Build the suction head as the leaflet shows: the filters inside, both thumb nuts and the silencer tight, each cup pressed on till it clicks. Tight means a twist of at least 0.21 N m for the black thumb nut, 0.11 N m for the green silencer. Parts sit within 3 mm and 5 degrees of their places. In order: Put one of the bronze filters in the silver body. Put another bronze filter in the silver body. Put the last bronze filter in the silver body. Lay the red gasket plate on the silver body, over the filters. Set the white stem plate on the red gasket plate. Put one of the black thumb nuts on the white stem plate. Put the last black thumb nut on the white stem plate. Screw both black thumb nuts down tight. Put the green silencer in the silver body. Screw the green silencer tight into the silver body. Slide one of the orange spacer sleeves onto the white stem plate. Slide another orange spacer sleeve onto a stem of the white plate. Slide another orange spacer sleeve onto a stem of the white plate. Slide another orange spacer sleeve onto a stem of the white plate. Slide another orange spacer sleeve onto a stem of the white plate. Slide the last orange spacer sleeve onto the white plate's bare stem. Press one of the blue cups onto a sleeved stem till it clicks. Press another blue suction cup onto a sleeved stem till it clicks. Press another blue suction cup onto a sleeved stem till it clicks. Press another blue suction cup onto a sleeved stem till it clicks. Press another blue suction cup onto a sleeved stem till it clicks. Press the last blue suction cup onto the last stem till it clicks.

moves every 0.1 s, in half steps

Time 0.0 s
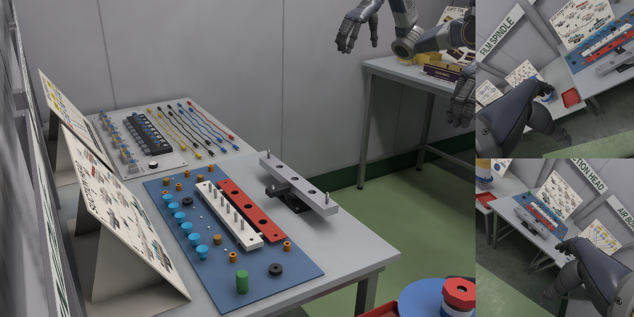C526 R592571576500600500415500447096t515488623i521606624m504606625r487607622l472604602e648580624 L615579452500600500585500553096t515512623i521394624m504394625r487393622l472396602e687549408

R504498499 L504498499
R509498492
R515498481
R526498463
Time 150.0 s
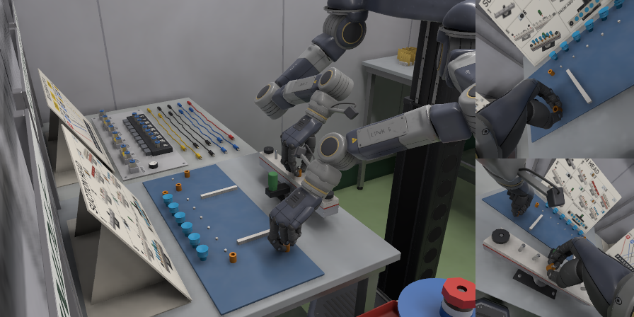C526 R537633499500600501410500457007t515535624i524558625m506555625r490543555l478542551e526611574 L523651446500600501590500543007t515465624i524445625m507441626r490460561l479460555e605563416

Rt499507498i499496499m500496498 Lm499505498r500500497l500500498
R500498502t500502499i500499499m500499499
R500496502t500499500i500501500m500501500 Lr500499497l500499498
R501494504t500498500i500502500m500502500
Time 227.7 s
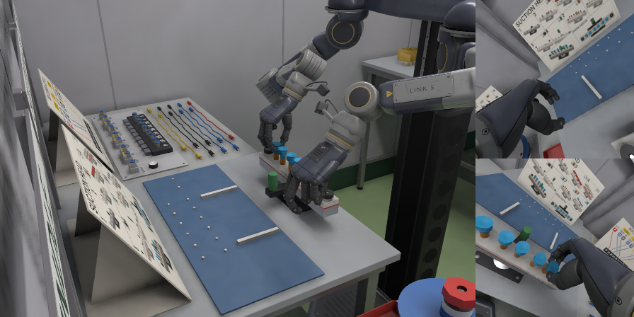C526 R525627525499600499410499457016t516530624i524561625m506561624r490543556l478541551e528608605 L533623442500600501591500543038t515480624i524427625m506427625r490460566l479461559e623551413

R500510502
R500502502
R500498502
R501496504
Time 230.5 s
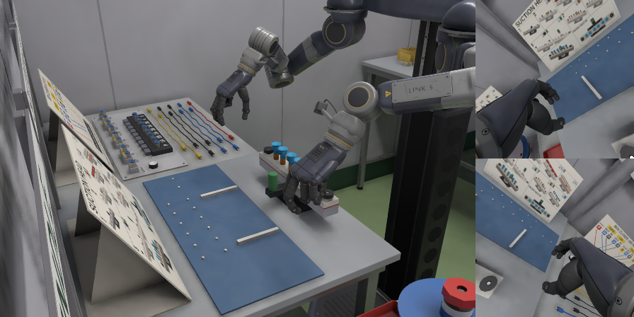C526 R494615548500600500410500457061t515509625i524585626m507584625r490541565l479539560e536603625 L533623442500600501591500543038t515480624i524427625m506427625r490460566l479461559e623551413

hold
hold
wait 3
R504498499
hold
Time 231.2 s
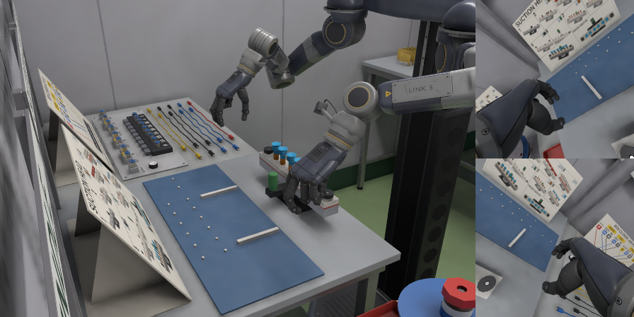C526 R494615548500600500410500457061t515509625i524585626m507584625r490540566l479539560e537603625 L533623442500600501591500543038t515480624i524427625m506427625r490460566l479461559e623551413

hold
hold
hold
hold
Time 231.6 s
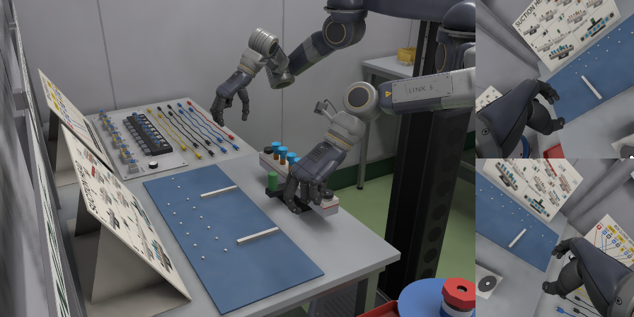C526 R494615548500600500410500457061t515509625i524585626m507584625r490540566l479539560e537603625 L533623442500600501591500543038t515480624i524427625m506427625r490460566l479461559e623551413

hold
hold
hold
hold
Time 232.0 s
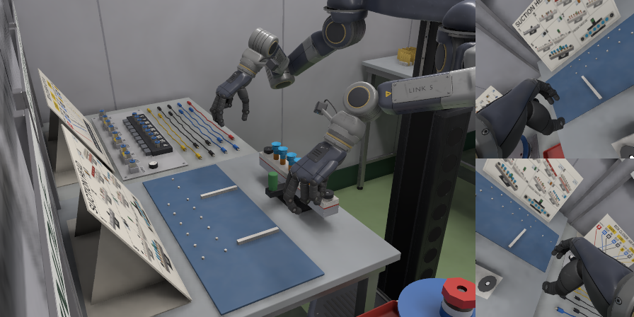C526 R494615548500600500410500457061t515509625i524585626m507584625r490540566l479539560e537603625 L533623442500600501591500543038t515480624i524427625m506427625r490460566l479461559e623551413

done
